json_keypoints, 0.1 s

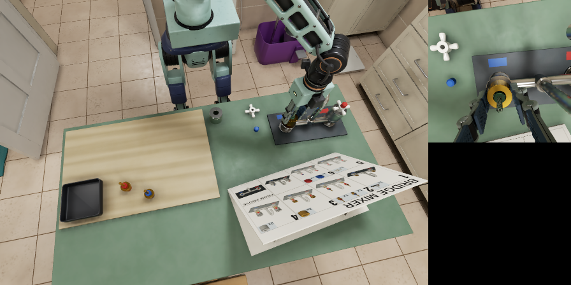R 480 264 972, 0 0 -100, -13 99 0, 38. Base. Camera 804 -84 1639, -39 8 -92, 20 98 1
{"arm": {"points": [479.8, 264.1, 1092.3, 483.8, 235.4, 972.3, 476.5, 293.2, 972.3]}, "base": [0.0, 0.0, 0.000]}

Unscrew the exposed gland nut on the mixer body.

{"arm": {"points": [479.8, 264.1, 1092.3, 483.1, 240.7, 972.3, 477.2, 287.8, 972.3]}}
